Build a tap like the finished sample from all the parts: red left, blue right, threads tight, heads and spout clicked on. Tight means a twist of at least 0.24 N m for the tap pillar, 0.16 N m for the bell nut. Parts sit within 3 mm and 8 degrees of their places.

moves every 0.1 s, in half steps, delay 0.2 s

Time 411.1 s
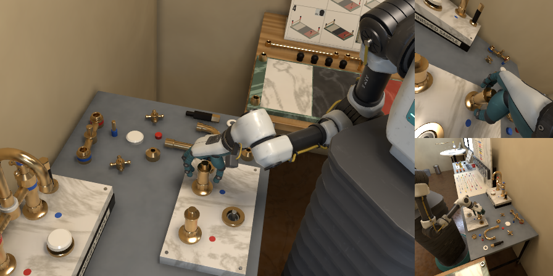C544 R514714440501600499407501536056t514512624i524581626m506584625r490541560l478540555e609675465

Rl500500502
hold
hold
R500488498
R500474498
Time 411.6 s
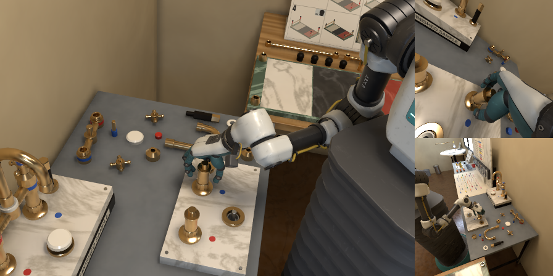C544 R514714440501600500407501536053t515513624i524580626m506581625r490540566l478539560e610675465

R500452500
R500436498502498500500
R498428490502490500500
R494434480500480500500
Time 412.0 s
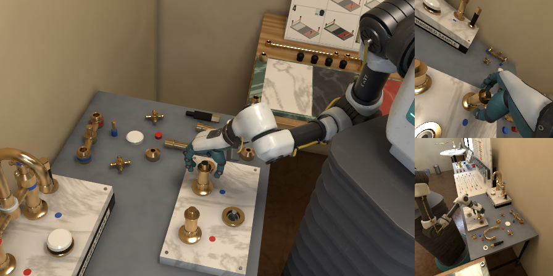C544 R514708441501600500407501536053t515513624i524580626m506581625r490540566l478539560e608675466

R490456472500470500500
R488480468500464500500
R488494466500460500500
R488496466500460500500
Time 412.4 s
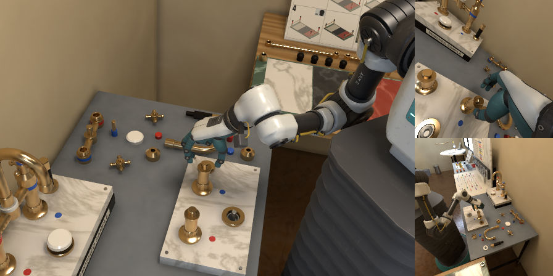C544 R513698438500600500403500525053t515513624i524580626m506581625r490540566l478539560e604675469

R490494466500460500500
R490494468500460500500
R490496468500460500500
R490496468498460500500
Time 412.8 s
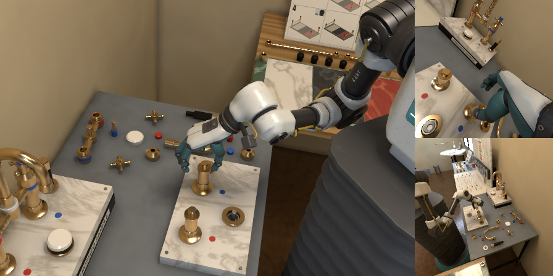C544 R511697431501600501400501494053t515513624i524580626m506581625r490540566l478539560e601674471

R492498468498460500500
R492498470500460500500
R496496472500460500500
R498496474500460500500
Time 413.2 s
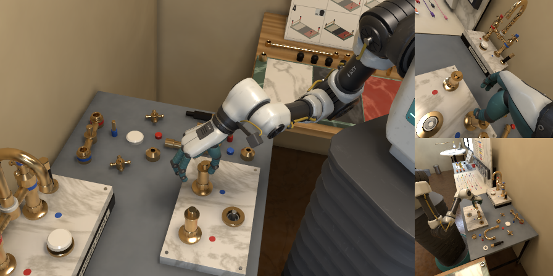C544 R509697426501600500404501470053t515513624i524580626m506581625r490540566l478539560e596672476

R498496474498460500500
R498500472498460500500
R496500472500462500500
R496498472500462500500
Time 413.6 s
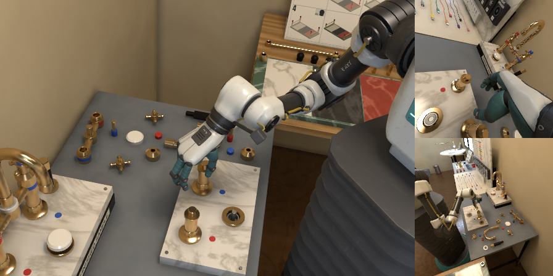C544 R508696421500600500418501442053t515513624i524580626m506581625r490540566l478539560e590669481

R496498472500460500500
R498500472500460500500
R500500472500460500500
R500498472498460500500
